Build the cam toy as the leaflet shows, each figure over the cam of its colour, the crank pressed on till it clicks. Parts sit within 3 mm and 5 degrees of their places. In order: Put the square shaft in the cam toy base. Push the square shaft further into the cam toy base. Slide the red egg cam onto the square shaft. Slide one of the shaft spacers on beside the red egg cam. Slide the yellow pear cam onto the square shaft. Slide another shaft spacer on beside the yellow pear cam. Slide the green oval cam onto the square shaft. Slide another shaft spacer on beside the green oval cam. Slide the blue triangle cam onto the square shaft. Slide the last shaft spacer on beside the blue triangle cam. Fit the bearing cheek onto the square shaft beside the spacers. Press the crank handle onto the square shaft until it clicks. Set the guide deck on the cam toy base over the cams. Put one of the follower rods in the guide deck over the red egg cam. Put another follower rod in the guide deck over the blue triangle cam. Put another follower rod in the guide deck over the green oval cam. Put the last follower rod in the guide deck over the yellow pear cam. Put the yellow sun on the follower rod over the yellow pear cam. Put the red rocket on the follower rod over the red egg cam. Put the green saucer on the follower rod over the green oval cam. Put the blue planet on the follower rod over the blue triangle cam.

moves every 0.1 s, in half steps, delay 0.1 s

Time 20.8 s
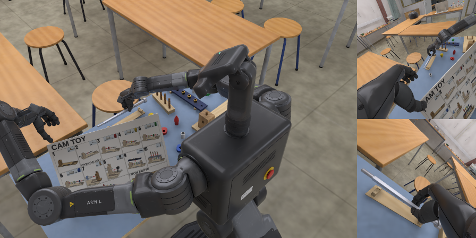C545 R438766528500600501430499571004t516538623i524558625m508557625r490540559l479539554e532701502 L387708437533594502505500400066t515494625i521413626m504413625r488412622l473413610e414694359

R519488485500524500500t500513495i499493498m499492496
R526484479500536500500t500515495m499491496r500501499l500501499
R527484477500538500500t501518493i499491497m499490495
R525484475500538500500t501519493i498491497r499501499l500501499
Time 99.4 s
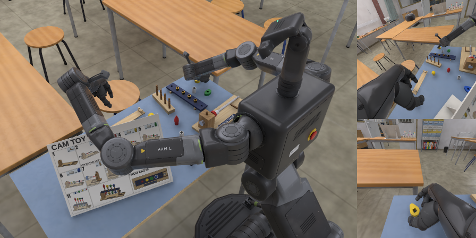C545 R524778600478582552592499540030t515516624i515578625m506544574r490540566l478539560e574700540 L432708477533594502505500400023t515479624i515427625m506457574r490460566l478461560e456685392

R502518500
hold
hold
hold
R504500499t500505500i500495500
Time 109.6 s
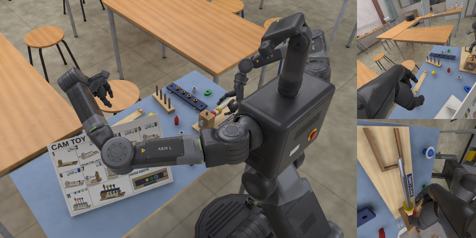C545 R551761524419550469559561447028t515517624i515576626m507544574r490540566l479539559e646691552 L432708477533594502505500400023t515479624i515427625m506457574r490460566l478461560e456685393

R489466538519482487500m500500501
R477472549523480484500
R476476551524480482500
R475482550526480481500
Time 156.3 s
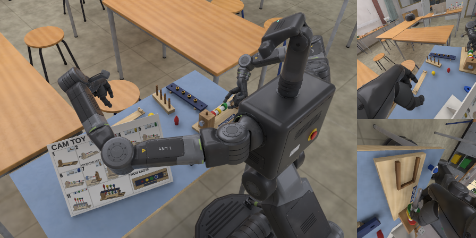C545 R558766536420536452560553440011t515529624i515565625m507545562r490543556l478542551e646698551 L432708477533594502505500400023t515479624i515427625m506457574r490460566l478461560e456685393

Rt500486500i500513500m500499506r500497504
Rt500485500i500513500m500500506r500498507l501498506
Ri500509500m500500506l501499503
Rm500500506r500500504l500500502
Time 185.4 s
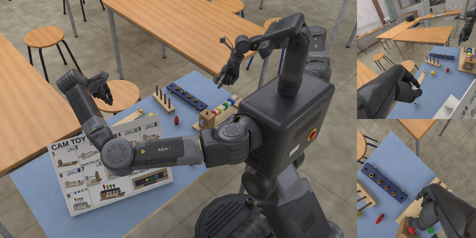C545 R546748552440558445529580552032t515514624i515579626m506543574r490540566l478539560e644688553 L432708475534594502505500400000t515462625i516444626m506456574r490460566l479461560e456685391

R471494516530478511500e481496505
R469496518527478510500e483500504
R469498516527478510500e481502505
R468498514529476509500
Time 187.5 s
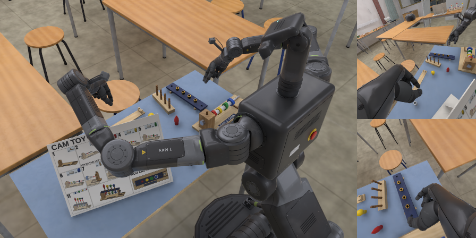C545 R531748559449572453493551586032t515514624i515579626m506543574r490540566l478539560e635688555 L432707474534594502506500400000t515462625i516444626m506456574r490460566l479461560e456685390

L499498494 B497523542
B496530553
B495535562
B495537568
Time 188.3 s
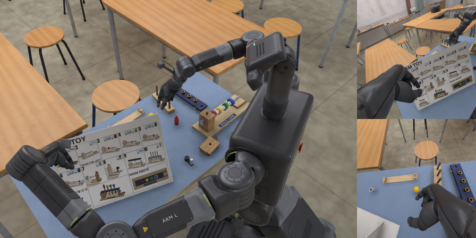C545 R475748508469572439464551578032t515514624i515579626m506543574r490540566l478539560e578688543 L412708394531594514540500408000t515462625i516444626m506456574r490460566l479461560e463685329

B496529553
B497523541
B498515528
B499507513
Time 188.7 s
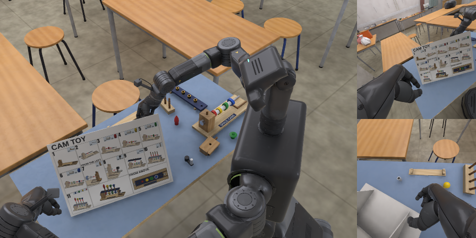C545 R457748482478573435453550572032t515514624i515579626m506543574r490540566l478539560e552688531 L412708359529594519554501416000t515462625i516444626m506456574r490460566l479461560e473685300

hold
hold
hold
hold
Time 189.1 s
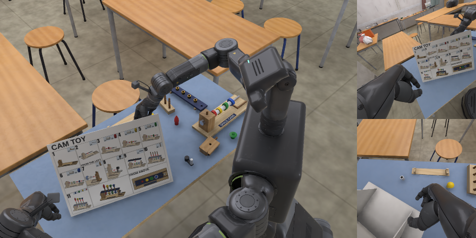C545 R456748481479572434452551571032t515514624i515579626m506543574r490540566l478539560e548688529 L412707358528594519554500416000t515462625i516444626m506456574r490460566l479461560e475685296

R471512501512490505500t500501500i500499500 L501498498
R440530507522482513500t500505500i500495500
R422538509527476516500
R419536508529476515500t500505500i500495500
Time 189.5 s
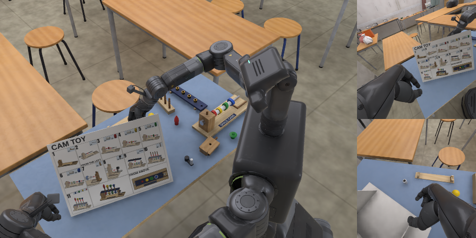C545 R448752481480577440443541571028t515516624i515577626m506543574r490540566l478539560e543690527 L412707358528594519555500416000t515462625i516444626m506456574r490460566l479461560e475685296

R419534508529478515500t500503500i500495499
R421534505529478517500t501515497i501483496m500500498r500500498l501500498
R421534507529478517500t500501500i500497500m501500500r499500500l501500500
R422536509529476515500i499504501r500500501 L504498499
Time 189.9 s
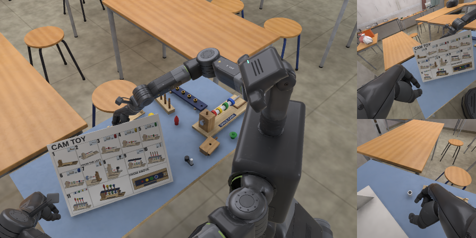C545 R431760483480586453428520566013t516526623i516565624m506543573r490540565l479539559e531694519 L412707358528594519554500416000t515462625i516444626m506456574r490460566l479461560e475685296

R420536510529476515500m500500501r500500501
R426534508527478516500
R456522505517488512500
R484508504
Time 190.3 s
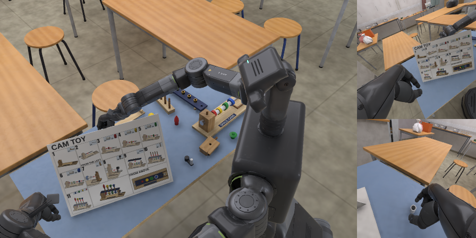C545 R415768485478592466417501555022t515521624i515572626m506543574r490540566l479539560e519699509 L412708357528594519554500416000t515462625i516444626m506456574r490460566l479461560e475685296

hold
hold
hold
R499524504
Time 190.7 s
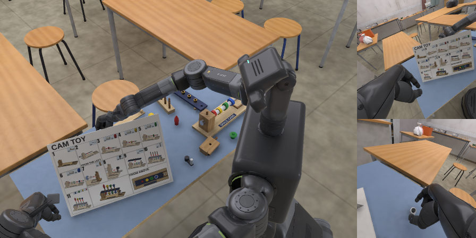C545 R415769486477592467417499555022t515521624i515572626m506543574r490540566l479539560e518700507 L412707358528594519554500416000t515462625i516444626m506456574r490460566l479461560e475685296

R500548506
R501554506
R501538504
R502520501
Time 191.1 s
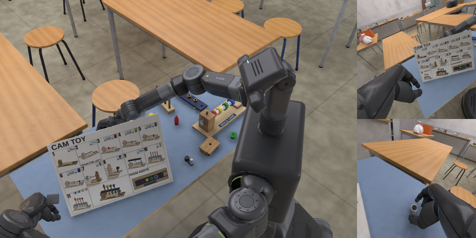C545 R414778487477592467417499555022t515521624i515572626m506543574r490540566l479539560e517704504 L412708357528594519554500416000t515462625i516444626m506456574r490460566l479461560e475685296

hold
hold
R502496501t500504500i500497500
Rt500509500i500491500
Rt500513500i501487500
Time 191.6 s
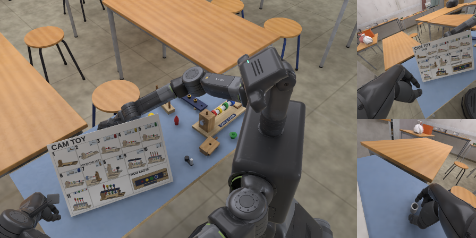C545 R414779487477592467417499555021t515521624i515572626m506543574r490540566l479539560e516705503 L412708357528594519554500416000t515462625i516444626m506456574r490460566l479461560e475685296

R502496500t500506500i501493500
Rt500505499i500494499m500500499r500500499l500500499
Rt501508497i501491497m500500497r500500497l500500497
R502496501t501511496i501489496
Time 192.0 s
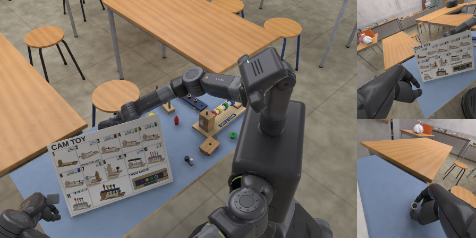C545 R414779487477592468417499555008t515530625i516563626m506543574r490540566l479539559e516705503 L412708357528594519554500416000t515462625i516444626m506456574r490460566l479461560e475685296

R502492501m500500497r500500497l501500497
R502480501t501512497i502490497m500500497r500500497l501501498
R500468500m500500497l501501498
R500454500m500500497r500500497l500500498
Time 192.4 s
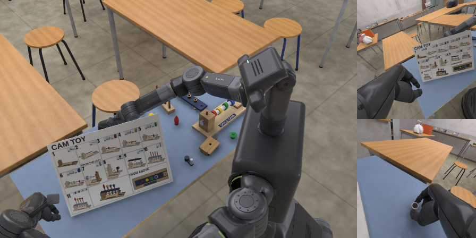C545 R414777487477592467417499555006t515531624i515561625m506544570r490540562l479540556e517704504 L412708358528594519554500416000t515462625i516444626m506456574r490460566l479461560e475685296

R502448500m500500497l500500498e501466514
R502462501i501489496m500500497r500501497l500500498
hold
Rm500500497r500501498l500501498
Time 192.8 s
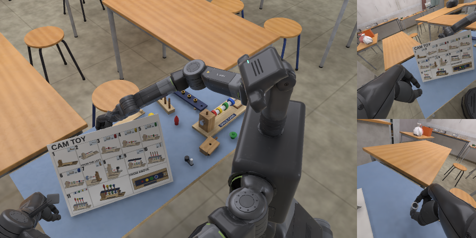C545 R414769487477592468417498555006t515532624i516562625m506544566r490540559l479540553e517699507 L412708357528594519554500416000t515462625i516444626m506456574r490460566l479461560e475685296

hold
hold
R516488506490508494500t501511497i502489497m500501499r499501499l500501499
R528478512481518490500
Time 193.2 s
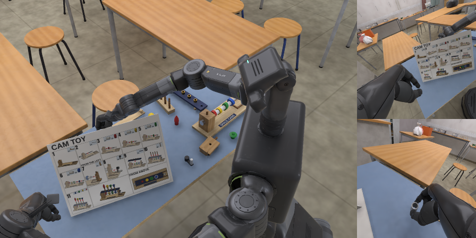C545 R414769487477592467417499556006t515531624i515562625m507544563r490541557l478541551e517699507 L412708357528594519554500416000t515462625i516444626m506456574r490460566l479461560e475685296

R533470516476524487500
R534474514476524487500r500502499
R533472515478524487500
R534472514478524485500
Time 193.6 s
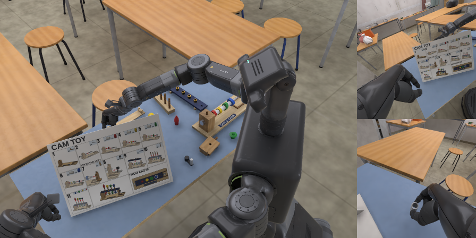C545 R420763489478587456428516568007t515532624i516562625m507545563r490543556l478542551e521696511 L412708358528594519554500416000t515462625i516444626m506456574r490460566l479461560e475685296

R535470516478524485500
R533472516476524485500
R533472515476524487500
R533472516478524487500
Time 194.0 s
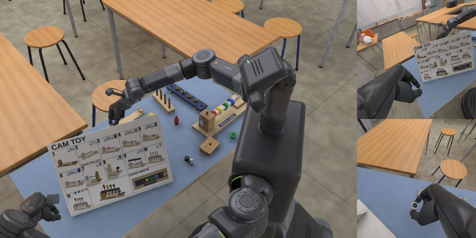C545 R427758492478581446444535575007t515532624i516562625m507545563r490543555l478542551e526693516 L412708358528594519554500416000t515462625i516444626m506456574r490460566l479461560e475685296

R533472516478524487500
R533472516478524485500
R533472515478522487500
R530472513479520489500
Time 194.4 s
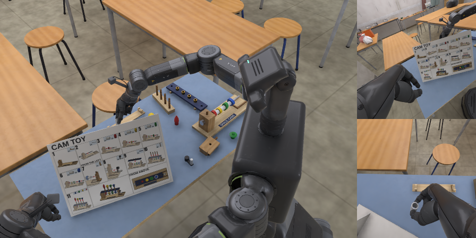C545 R433752494475574438461551577007t515532624i516562625m507545563r490543555l478542551e531691520 L412708358528594519554500416000t515462625i516444626m506456574r490460566l479461560e475685296

R520482507485514491500
hold
R502498500
hold
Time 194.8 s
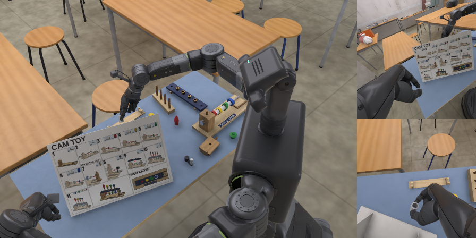C545 R436749495473570434470559575007t515532624i516562625m507545563r490543555l478542551e533689522 L412708358528594519554500416000t515462625i516444626m506456574r490460566l479461560e475685296

hold
B499498497
B495494486
B490488472
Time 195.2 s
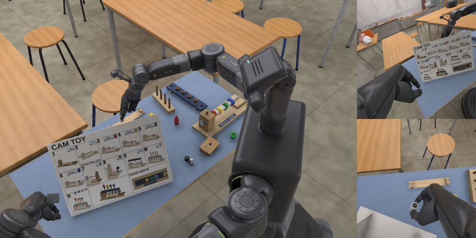C545 R437749496473570434471559575007t515532624i516562625m507545563r490543555l478542551e534689522 L412708359529594519554500416000t515462625i516444626m506456574r490460566l479461560e475685297

B485482458
B480476446
B476472437
L504496501 B474470431
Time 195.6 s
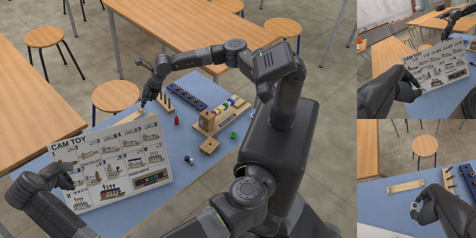C545 R463749519464570439482559579007t515532624i516562625m507545563r490543555l478542551e558689530 L418708387531594514541500409000t515462625i516444626m506456574r490460566l479461560e472685313

B473470430
B473470429
B475471432
B478474440
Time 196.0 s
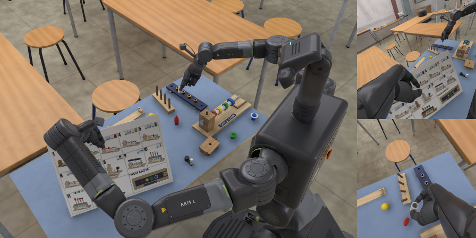C545 R507749547452570448499559581007t515532624i516562625m507545563r490543555l478542551e602689536 L436707427533594507521500402000t515462625i516444626m506456574r490460566l479461560e472685343

B481478450
B486483462
B491490476
B496496490
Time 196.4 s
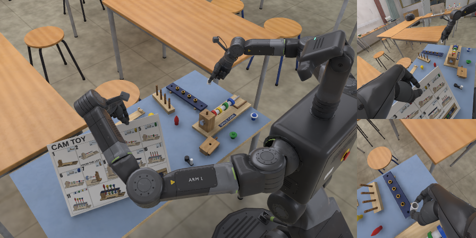C545 R540749559445570455510559580007t515532624i516562625m507545563r490543555l478542551e635690535 L452707451533594502507500400000t515462625i516444626m506456574r490460566l479461560e476685365

hold
hold
hold
hold
